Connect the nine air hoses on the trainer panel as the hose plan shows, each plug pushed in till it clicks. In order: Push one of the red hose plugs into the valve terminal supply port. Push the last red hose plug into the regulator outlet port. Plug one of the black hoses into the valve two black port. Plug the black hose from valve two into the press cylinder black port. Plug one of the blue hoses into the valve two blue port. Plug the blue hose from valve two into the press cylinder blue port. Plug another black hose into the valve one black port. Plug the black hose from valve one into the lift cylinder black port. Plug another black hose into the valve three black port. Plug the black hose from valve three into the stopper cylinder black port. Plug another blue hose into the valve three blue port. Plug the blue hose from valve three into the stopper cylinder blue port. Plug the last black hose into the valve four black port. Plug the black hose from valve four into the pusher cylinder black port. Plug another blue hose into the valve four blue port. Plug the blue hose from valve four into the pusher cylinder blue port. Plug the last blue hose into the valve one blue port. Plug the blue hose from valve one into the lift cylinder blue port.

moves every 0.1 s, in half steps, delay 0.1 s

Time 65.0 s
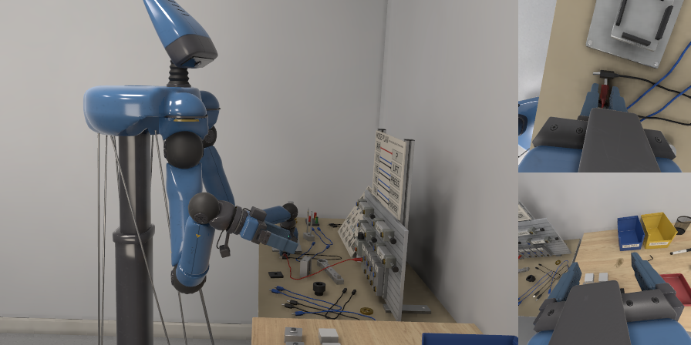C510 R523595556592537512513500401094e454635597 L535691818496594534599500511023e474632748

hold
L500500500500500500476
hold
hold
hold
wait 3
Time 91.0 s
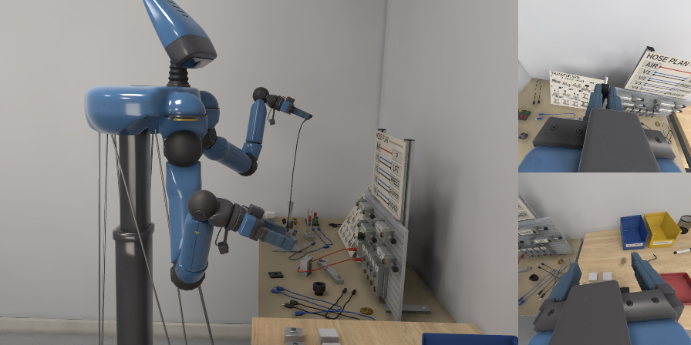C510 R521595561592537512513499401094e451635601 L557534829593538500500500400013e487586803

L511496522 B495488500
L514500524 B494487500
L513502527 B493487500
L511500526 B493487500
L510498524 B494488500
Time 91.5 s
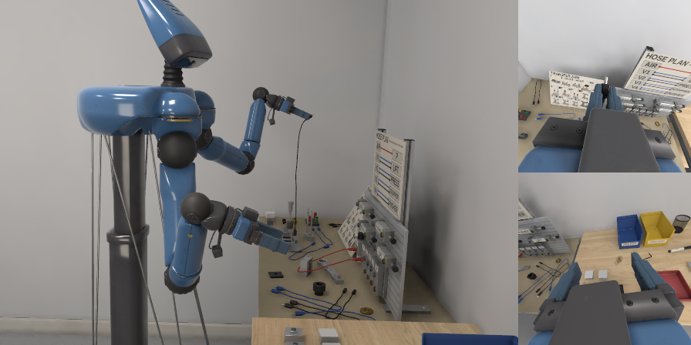C510 R518595554592537512513500401094e448635594 L557534828593538500500500400013e484583797

L509498522 B495489500
L510500520 B495490500
L510500515 B496492500
L505500511 B498495500
L504500507 B499497500
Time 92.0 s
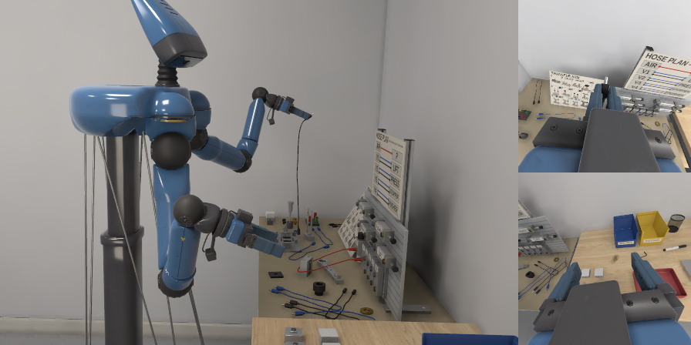C510 R515595548592537512513500401094e446635589 L556534828593538500500500400013e482581793

hold
hold
hold
hold
hold
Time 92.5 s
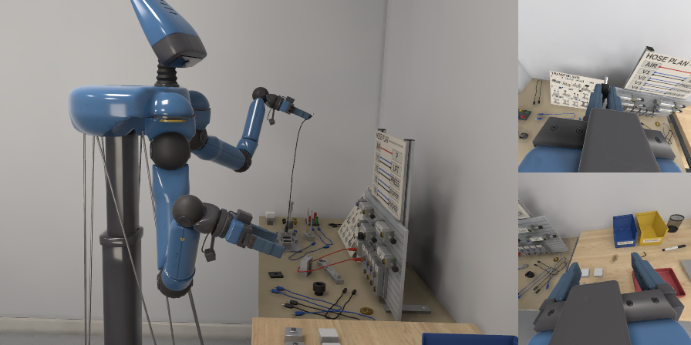C510 R515595548592537512513500401094e445635589 L556534828593538500500500400013e482581793

hold
hold
hold
hold
hold
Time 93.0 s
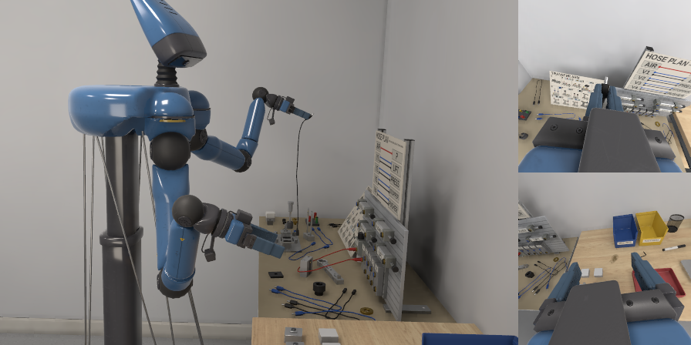C510 R515595548592537512513500401094e445635589 L556534828593537500500500400013e482581793

hold
L496498493
L493498486
L490500476
L488502470500502500500
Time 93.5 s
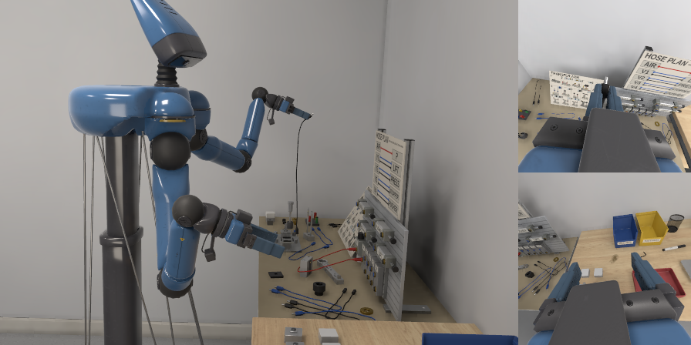C510 R515595548592537512513500401094e445635589 L555534826593537500500500400013e482582792

L486510467500508500500
L487520464499518498500
L489534463500528496500
L489544463499534494500
L491546458499536494500
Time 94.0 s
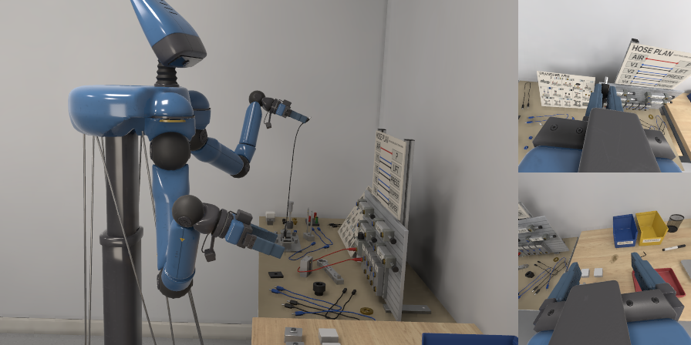C510 R515595548592537512513500401094e445635589 L553538817593536489488500401013e479588791

L490548452497536495500
L484552441498532496500
L479554435498524496500
L476558434499514498500
L475558434
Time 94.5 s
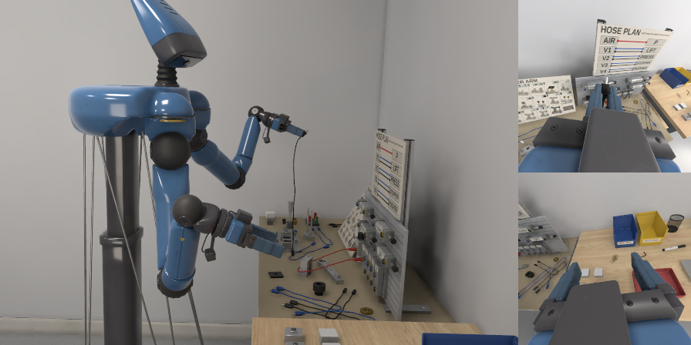C510 R515595548592537512513500401094e445635589 L549553803587531461459500409013e475600785

L477544435
L480526436
L484512439
L484504441
L483500437
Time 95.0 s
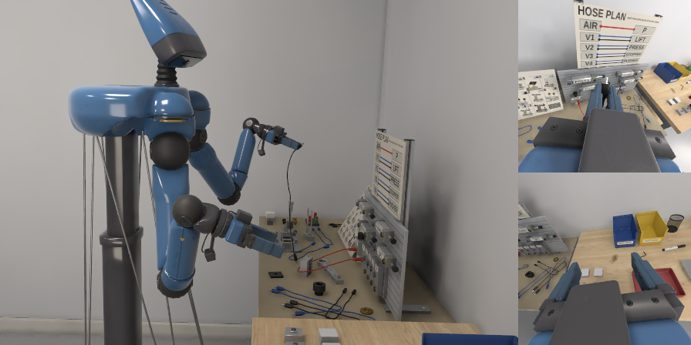C510 R515595548592537512513500401094e445635589 L543563785586531460458500409013e471614773

L482498435
L483498433
L487500433
L492502433
L496506433500502500500
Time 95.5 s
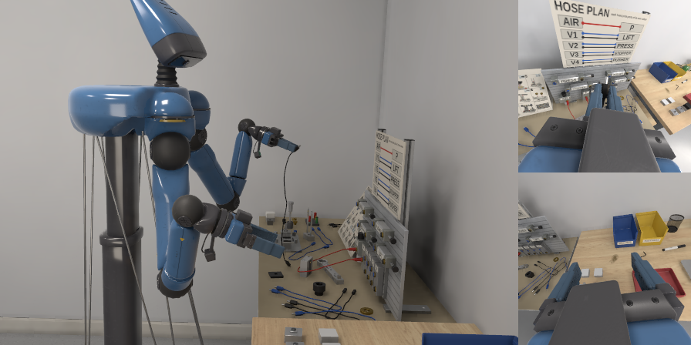C510 R515595548592537512513500401094e445635589 L539563765586531460458500409013e472620764

L500530436500508500500
L503558438500514500500
L505574437501514502500
L509580436503510505500
L524578444506498513500
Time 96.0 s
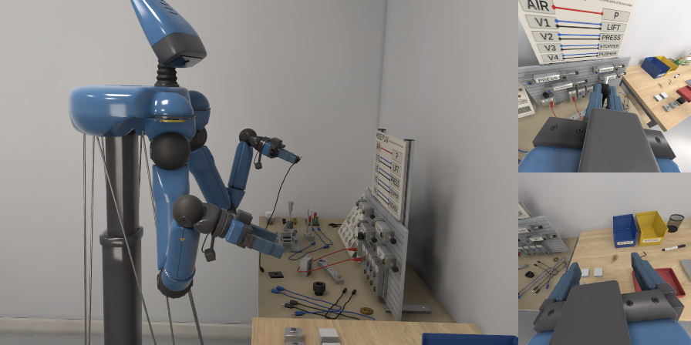C510 R515595548592537512513500401094e445635589 L539574749583531453451500413013e468628751

L541574456512486521500
L550570466514480524500
L556566473512476525500
L557564476511476526500
L558564478510476529500
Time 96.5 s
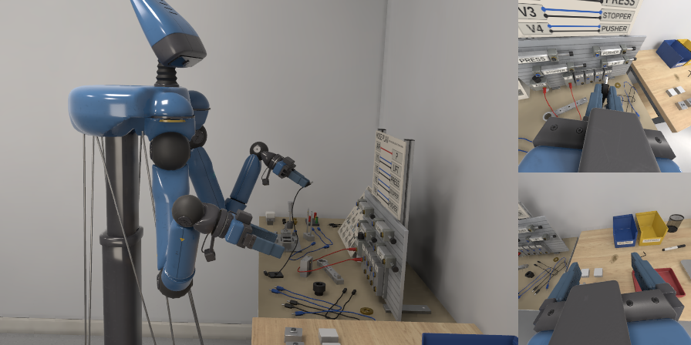C510 R515595548592537512513500401094e445635589 L552597736579552469463500407013e468633733

L558564478510476529500
L557562476509476527500
L557562476507474528500
L556562477505474529500
L558566478503476525500
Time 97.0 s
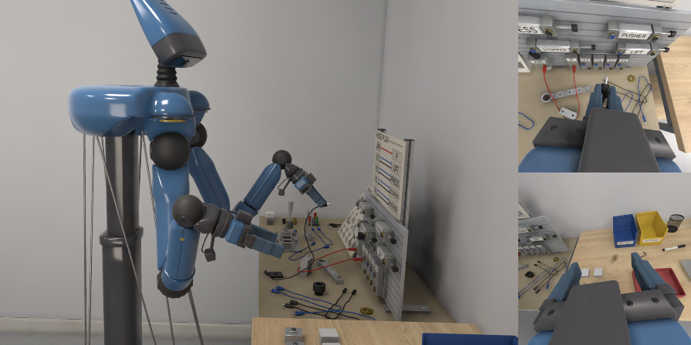C510 R515595548592537512513500401094e445635589 L568615729566574490485500401013e477630725

L560574482502480523500
L558582487500486518500
L555588495500490509500
L553592503
L552592506500498500500
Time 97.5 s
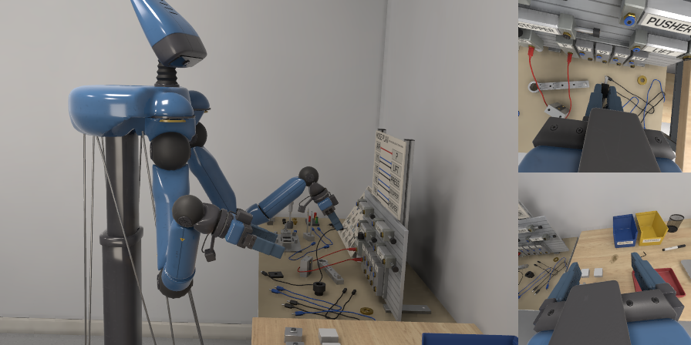C510 R515595548592537512513500401094e445635589 L582635726554584500498500400013e482628722

L550592507
L547588506
L540572505
L529550504
L515524504
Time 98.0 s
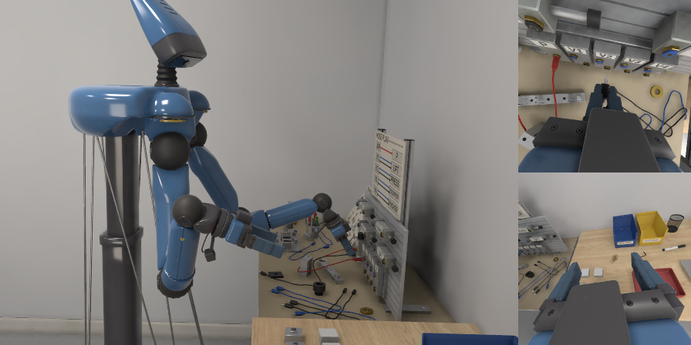C510 R515595548592537512513500401094e445635589 L595660727554584500499501400013e485626722

hold
hold
hold
hold
hold
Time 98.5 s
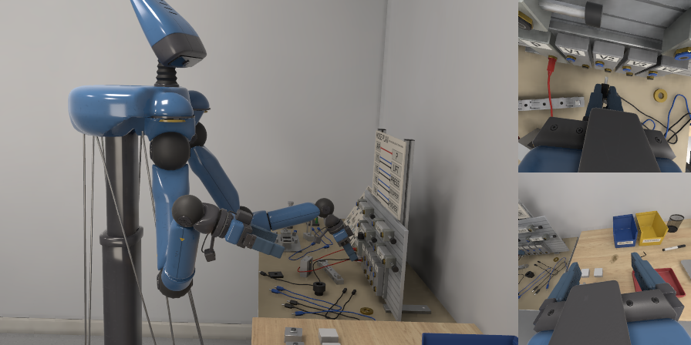C510 R515595548592537512513500401094e445635589 L597663727554584500499501400013e486625722

hold
L504518498498500501500
L506540495500500504500
L508558494499500507500
L511564495500498509500
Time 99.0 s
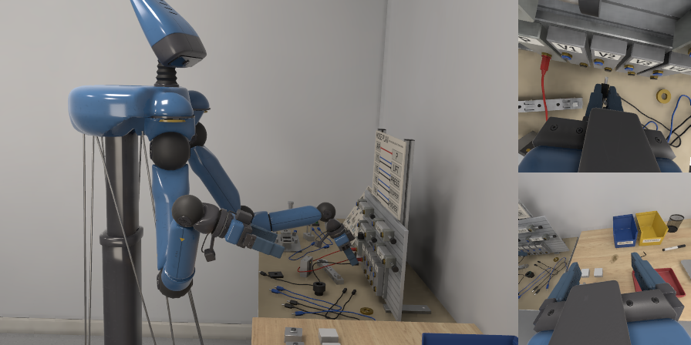C510 R515595548592537512513500401094e445635589 L598669726552585500499500400013e487625722

L517554494499498507500
L522538494500500504500
L520518499
L518504500
L514498502
